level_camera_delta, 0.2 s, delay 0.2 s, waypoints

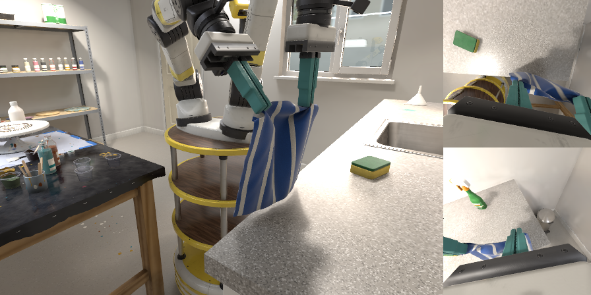R 67 77 448, 47 73 -50, -73 0 -68, 2. L 178 87 553, 0 100 0, -73 0 -68, 2. Camera 1224, 0 33 94, 100 1 0

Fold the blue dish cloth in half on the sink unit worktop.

R539550450500500500498 L540550450500499500498
